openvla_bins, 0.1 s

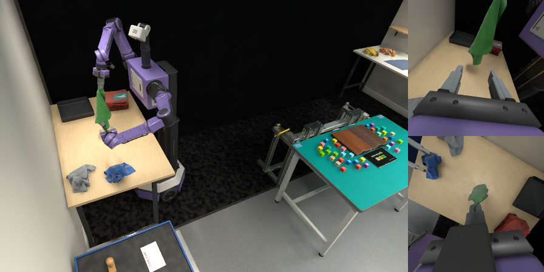R -690 -327 1820, -20 88 43, -90 -33 27, 2. L -619 -35 1735, -45 -32 83, 88 -32 36, 60. Base. Camera 2219, 8 -75 -65

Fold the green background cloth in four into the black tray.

128 128 128 126 138 135 0 128 128 128 128 128 128 162 128 128 128
